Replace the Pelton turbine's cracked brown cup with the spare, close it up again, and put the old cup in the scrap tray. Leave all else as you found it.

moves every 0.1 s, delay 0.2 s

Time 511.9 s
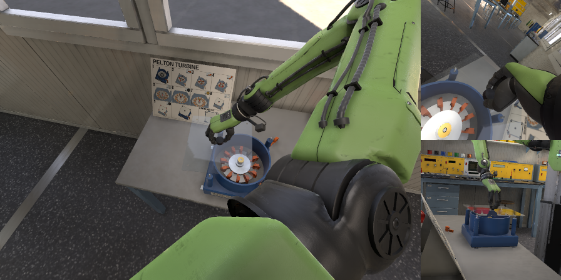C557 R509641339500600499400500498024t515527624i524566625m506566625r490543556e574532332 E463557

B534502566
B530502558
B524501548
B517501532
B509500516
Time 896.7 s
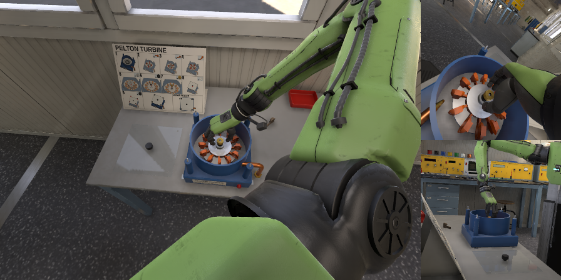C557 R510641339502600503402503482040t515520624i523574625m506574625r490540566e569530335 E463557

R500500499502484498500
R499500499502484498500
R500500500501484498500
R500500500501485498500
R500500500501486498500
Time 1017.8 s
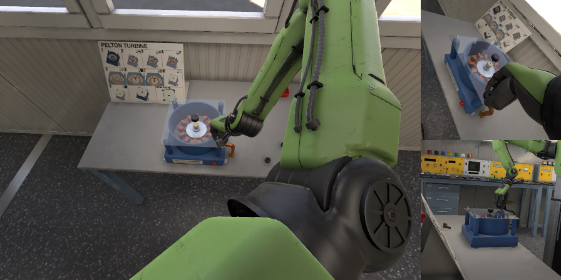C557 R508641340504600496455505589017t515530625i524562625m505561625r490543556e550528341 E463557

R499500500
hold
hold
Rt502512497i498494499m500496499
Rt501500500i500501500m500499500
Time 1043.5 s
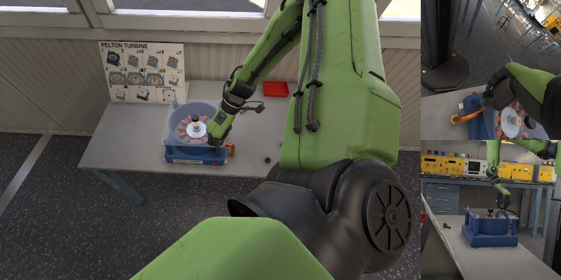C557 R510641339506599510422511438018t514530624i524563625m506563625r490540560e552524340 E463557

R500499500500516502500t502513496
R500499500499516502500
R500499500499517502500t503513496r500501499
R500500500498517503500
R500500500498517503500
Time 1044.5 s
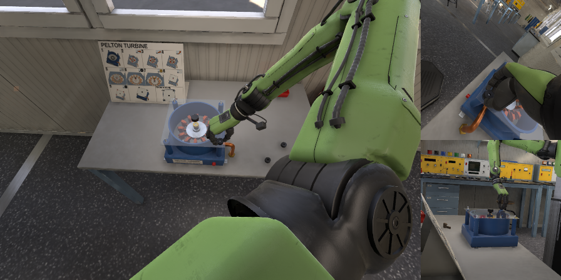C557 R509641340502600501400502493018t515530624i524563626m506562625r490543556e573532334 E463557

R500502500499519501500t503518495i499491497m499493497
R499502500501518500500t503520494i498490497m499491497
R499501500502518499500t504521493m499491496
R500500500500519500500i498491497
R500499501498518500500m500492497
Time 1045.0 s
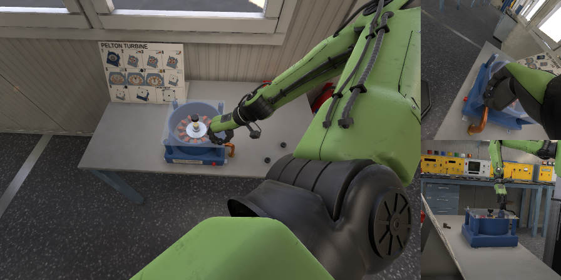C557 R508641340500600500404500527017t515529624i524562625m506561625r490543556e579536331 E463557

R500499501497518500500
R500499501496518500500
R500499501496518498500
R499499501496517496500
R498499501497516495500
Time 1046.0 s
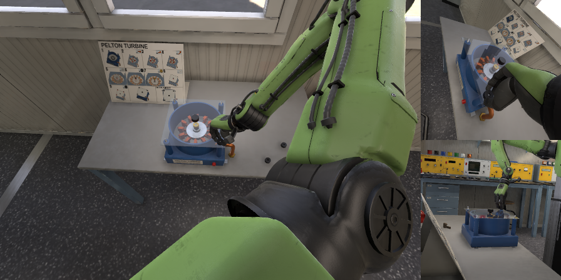C557 R509641340505600492439509579018t515529624i524562625m506561625r490543556e559528339 E463557

R498501499504513501500t503519494i498491497m500493497
R499501499503510501500t504522493i498490497m500492496
hold
hold
R499500500500500500500
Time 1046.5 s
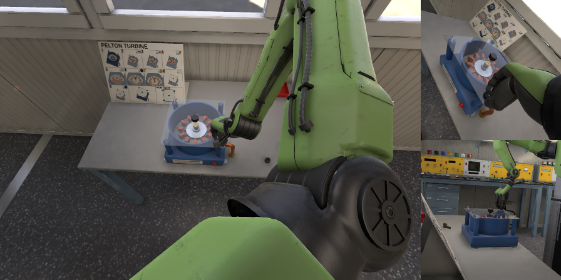C557 R508641340503600497459504591017t514529624i524561625m506561625r490543556e546528343 E463557

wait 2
Rt502511497i499495498m500496498
Rt501500500i500501500m500499500
Rt500499500i500502500m500501500
Rt500498500i500503500m500503500
Rt500497500i500504500m500504500
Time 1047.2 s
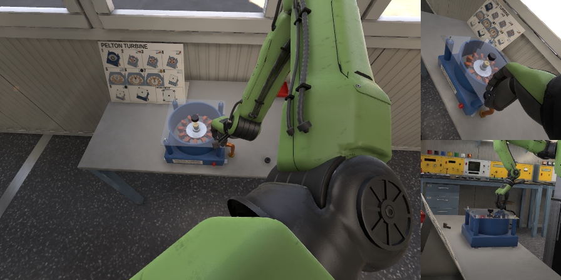C557 R508641340503600497459504591020t513527625i524563625m506562625r490543556e546528343 E463557

Rt501493500i500508500m500509500r500499502
Rt502492500i500509500m500510500r500498506
Rt501495500r500497507
Rt501498500r500498506
Rm501501500r500500505
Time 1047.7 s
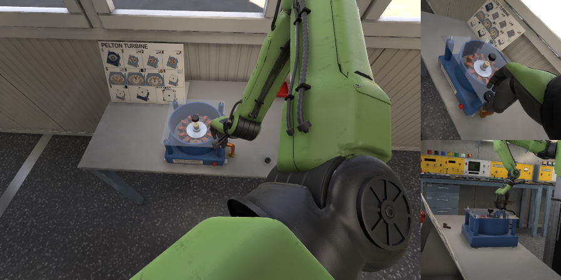C557 R508641340503600497459504591039t514519625i524573625m506573625r490541561e546528343 E463557

R500499500499497500500
R500499500498492499500
R500500500497488499500r500500501
R500500500497486499500
R500500500497485501500
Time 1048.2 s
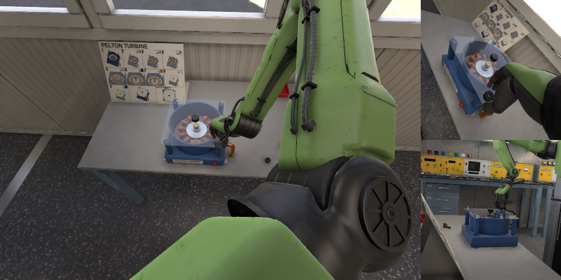C557 R508641340505600495450507586040t515519625i524574625m507574625r490541566e552527341 E463557

R500500501497485503500
R501500500498485504500
R502499500500484504500
R501500499501483504500
R500500499503483504500
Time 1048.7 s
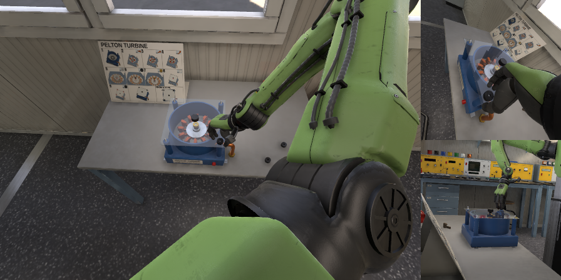C557 R508641340503600492428507569040t515519625i524574625m507574625r490540566e570531335 E463557

R500501499504483503500
R500501499505482502500
R500502499504482500500
R499502500503482500500
R499501501501482500500
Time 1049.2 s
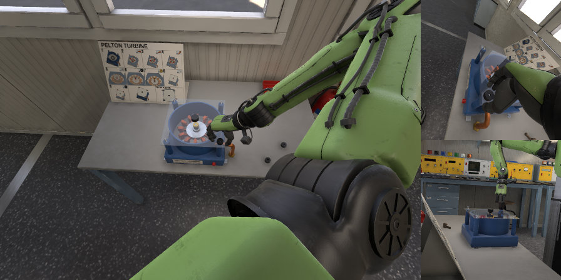C557 R509641340500600499409500542040t515519625i524574625m507574625r490540566e580537329 E463557

R499500501499482501500
R500499500498481500500
R500499499499481500500
R500499499501482499500
R500499499502482498500
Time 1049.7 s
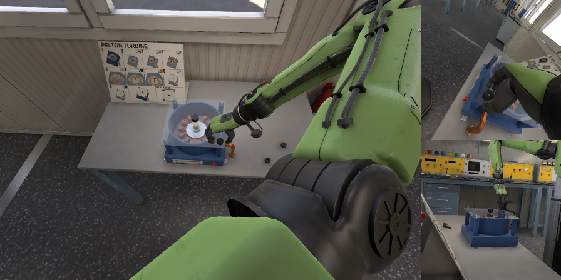C557 R509641339500600499400500509040t515519625i524574625m507574625r490540566e576534332 E463557

R500499500503482497500
R499499500503482497500
R499499499503482498500
R500499499503482498500
R500500499502483497500
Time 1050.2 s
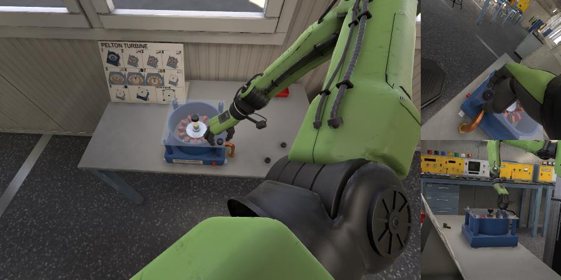C557 R509641339503600505403504476040t515519625i524574625m507574625r490540566e567529336 E463557

R500500499501484497500
R499500500501484498500
R499500500501484498500
R500500500501484498500
R500500500500485498500
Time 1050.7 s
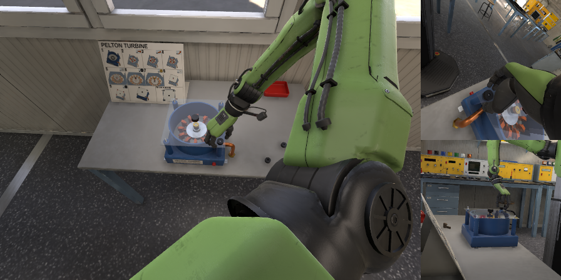C557 R510641339505599509415509448040t515519625i524574625m507574625r490540566e556525339 E463557

R500500500499486498500
R499500500499487499500
R499500500500490499500
R500500500500495500500
hold
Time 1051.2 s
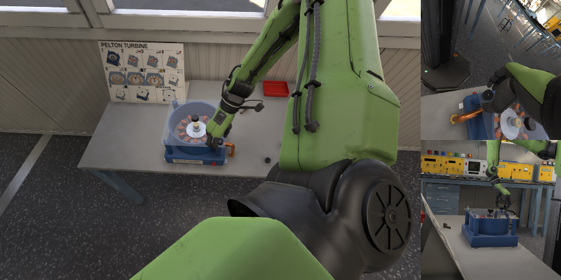C557 R510641339506599510430511429040t515519625i524574625m507574625r490540566e547524341 E463557

R500500500
Rt500506500i500495500m500495500
hold
Rt500505500i500495500m500495500
Rt500505500i500495500m500495500
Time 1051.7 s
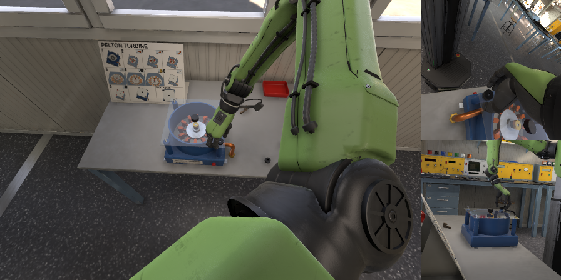C557 R510641339505599510431511428033t515523625i524570625m507571625r490540566e547524341 E463557

Rt500505500i500495500m500495500
Rt500505500i500495500m500495500
Rt500505500i500495500m500495500
Rt500500499i500500499m500495500
R500500500500503500500t500504499i499497499m500498499
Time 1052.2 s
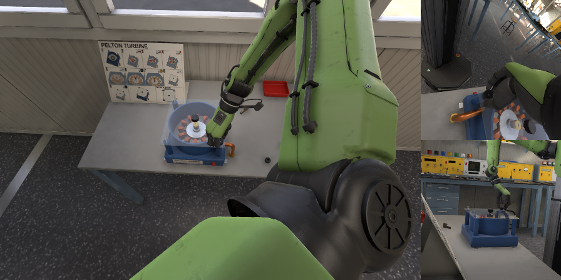C557 R510641339505599510431511428021t515529625i524564626m507564626r490540566e547524341 E463557

R500500500500508500500t501513496i499493498m499495497r500500498
R500500500501512501500t501517495i499491498m499494497r500500497
R500500500501514501500
R500500500500515502500t502515496r500500497
R500500500500515502500t503515496r500500497
R500500500499516502500
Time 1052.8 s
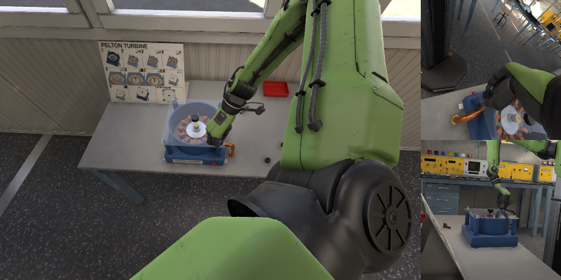C557 R510641339506599510419511442018t514530624i524563625m506563625r490540563e554525340 E463557

R500499500499516502500r500500497
R500500500498516503500
R500500500498517503500
R499500500498518502500r500501498
R499500500497518502500
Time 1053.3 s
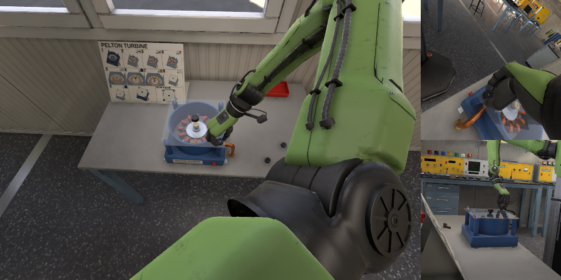C557 R510641339504600506406506468018t514531624i524563625m506563625r490540559e565528336 E463557

R499501500497518503500t504515495i498491497m500493497r500501498
R499501500497518503500t504518495i498490497m500492497r500501499
R500501500498518502500t504520494i498490497m500492497r500501499
R500502500498518501500t504522493i498490497r500501499
R499502500499519501500
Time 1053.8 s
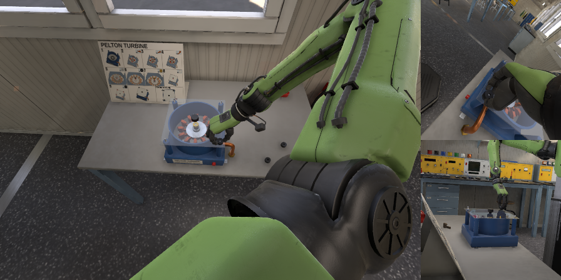C557 R509641340501600500400501500017t514530624i524562625m506561625r490542557e574533333 E463557

R499502499501519500500
R500501499502518499500
R500500500500518500500
R500500500498518501500
R500499501497518501500
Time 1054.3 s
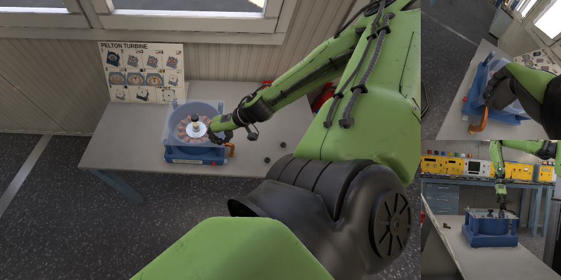C557 R508641340501600501406501534017t514530624i524562625m506561624r490543556e579536330 E463557

R500499501496518499500
R499499501495518498500
R499499501496517497500
R498500501498517495500
R498500500499517495500
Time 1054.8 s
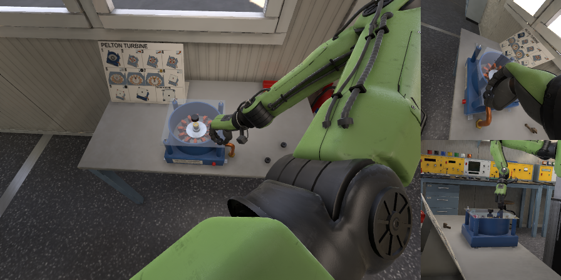C557 R509641340501600493422505562017t515530624i524562625m506561625r490543556e575534333 E463557

R497500500501516496500t503516495i498493498m500496498
R498499499502515497500t503518495i498492498m500495498
R498499499503514498500t504521493i498491497m500494497
R498500499504514499500t504523492i498490496m500493497
R498501499504514501500
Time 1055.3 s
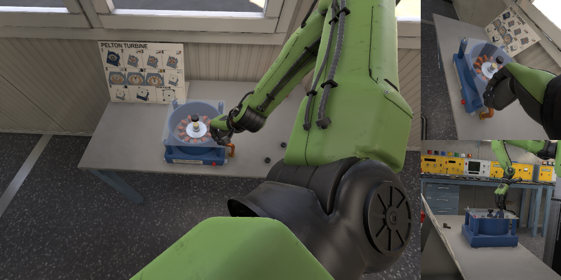C557 R508641340505600493444508582018t515529624i524563626m506562625r490543556e556528340 E463557

R498501499503510501500
Rt505522492
R499500500500501500500
hold
R499500500500500500500
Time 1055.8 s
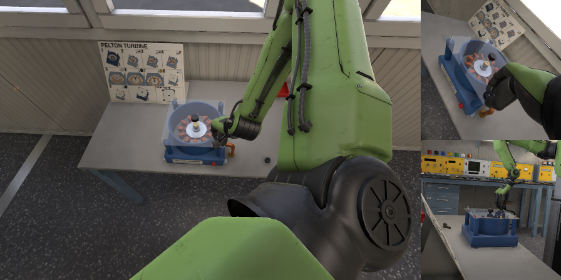C557 R508641340503600497459504591017t514530624i523562625m506562625r490543556e546528342 E463557

Rt503511497i499495498m500496498
Rt499500500i500499500m500499500
Rt500499500i500501500m500502500
Rt500498500i500503500m500503500
Rt501497500i500504500m500504500
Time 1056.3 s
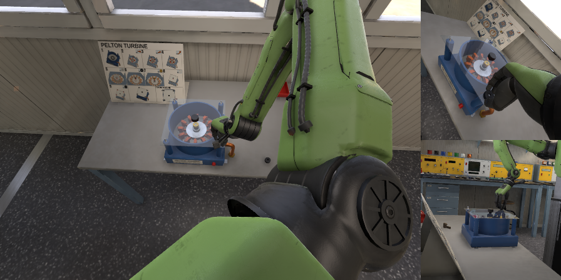C557 R508641340503600497459504591020t513528624i523563625m506562625r490543556e546528342 E463557

Rt501493500i500508500m500509500r500499502
Rt501492500i500508500m500509500r500499505
Rt501495500r500499505
Rr500499506
Ri500501500r500499505
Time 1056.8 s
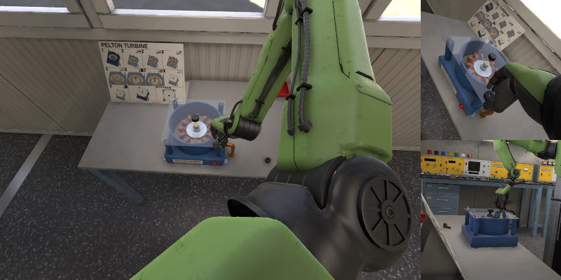C557 R508641340503600497459504591037t514520624i523572625m506573625r490542559e546528342 E463557

R500500500499497499500r500499504
R500499501498492499500
R500499501497488499500r500500501
R500499501496486500500r500500501
R500500500496486501500
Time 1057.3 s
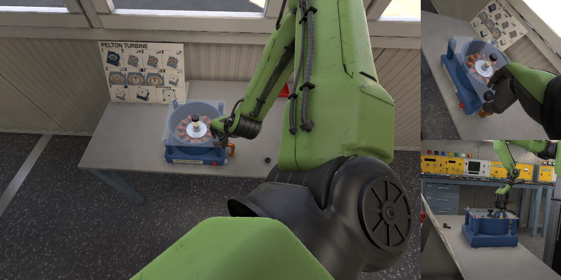C557 R509641340505600495452506588040t515519624i523573625m506574625r490540565e553527341 E463557

R500500501497485502500
R501500500498484503500
R501500500500484504500
R501500499502484505500
R501500499503483505500
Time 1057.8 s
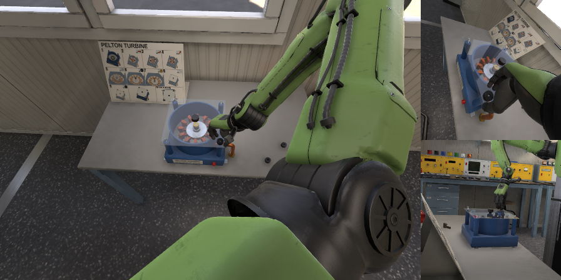C557 R509641340504600492430509571040t515519624i523573625m506574625r490540566e570531335 E463557

R500500499504482503500
R500500499505482501500
R499502499504482500500
R499502500503482499500
R499501500501482500500
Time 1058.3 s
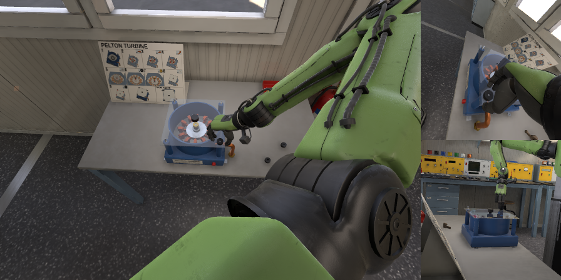C557 R509641340500600499411501545040t515519624i523573625m506574625r490540566e580537329 E463557

R499501500499482501500
R500500500498482501500
R500498500499482500500
R500498500501481499500
R500498499503481498500
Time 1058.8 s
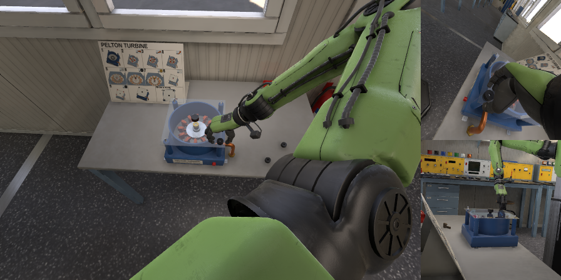C557 R509641340500600499401500513040t515519624i523573625m506574625r490540566e576534332 E463557

R500499499503482497500
R499499499503482497500
R499499500503482497500
R499499500502483497500
R500499499502483497500
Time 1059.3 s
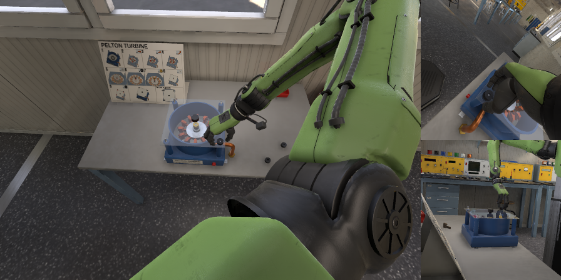C557 R509641339503600504402504479040t515519624i523573625m506574625r490540566e567529336 E463557

R500500499502483498500
R500500500501484498500
R500500500501485498500
R500500500500485498500
R499500499500485498500
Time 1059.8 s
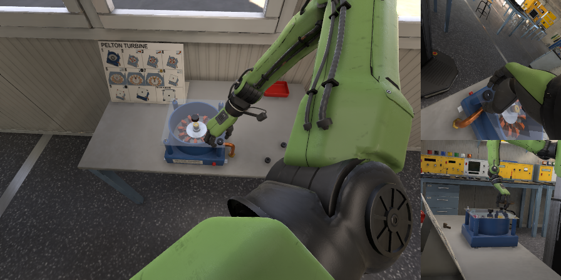C557 R510641340505599509413509451040t515519624i523573625m506574625r490540566e556525339 E463557

R500500500500486498500
R500501500499486499500
R500500500499489499500
hold
hold
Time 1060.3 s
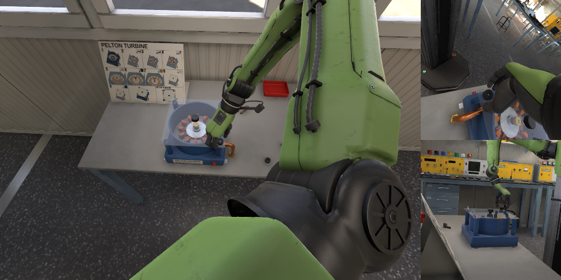C557 R510641340506599510430511430040t515519624i523573625m506574625r490540566e547524341 E463557

hold
Rt500505500i500496500m500496500
hold
Rt500505500m500496500
R500500500t500504500i500497500m500496500
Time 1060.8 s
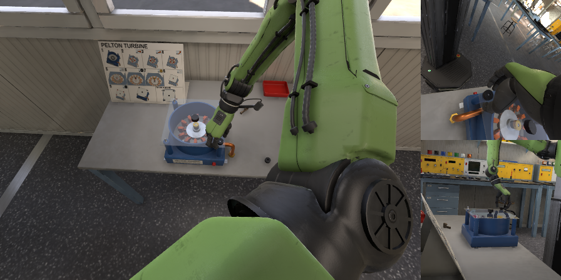C557 R510641339506599510431511428035t515522624i523571625m506572625r490540566e546524341 E463557

Rt500504500i500497500m500496500
Rt500504500i500497500m500496500
Rt500504500i500497500m500496500
Rt500504500i500497501m500496501
Rt500499500i500496501m500496501
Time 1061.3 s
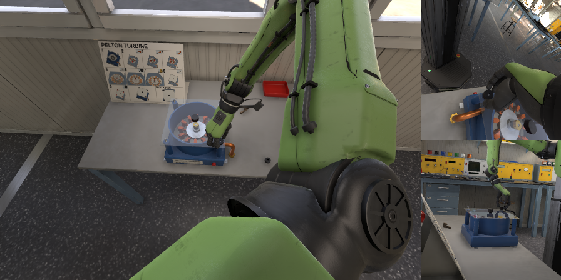C557 R510641339506599510431511428023t515528624i523567625m506566625r490540566e546524341 E463557

Rt500501500i501500500m501500500
Rt501509497i500497498m500497498r500500499
Rt502518495i499494498m500494497r500500497
Rt502523493i498490497m499490496
Rt502520493r500500497
